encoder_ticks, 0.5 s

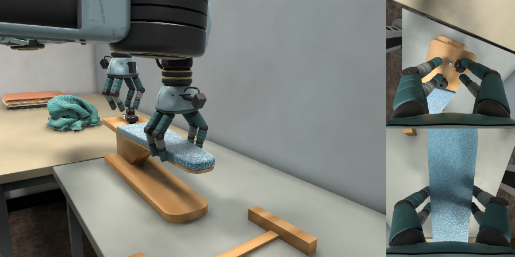R joints 87 11 -92 85 -93 87 62, 453 29 911, 0 0 -100, -97 -22 0, 62, tips 19 -38 131, 19 41 132, -19 43 132, -19 -42 131. L joints 60 82 -57 122 -92 95 71, 389 337 955, 0 0 -100, 85 53 0, 33, tips 18 26 131, 19 -23 131, -19 -23 131, -19 26 131. Torso joints 679. Base. Camera 269 -561 1115, 34 91 -25, 94 -34 1
3037,2169,996,3021,990,3032,2754,62,19,-38,131,19,41,132,-19,43,132,-19,-42,131,2735,2977,1399,3434,1005,3129,2858,33,18,26,131,19,-23,131,-19,-23,131,-19,26,131,679,0,0,2048

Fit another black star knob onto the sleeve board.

3037,2167,996,3018,989,3032,2754,48,19,-18,127,19,2,123,-19,2,122,-19,-2,121,2719,2976,1416,3434,1001,3130,3529,31,18,24,131,19,-23,131,-19,-24,131,-19,23,132,679,0,0,2048
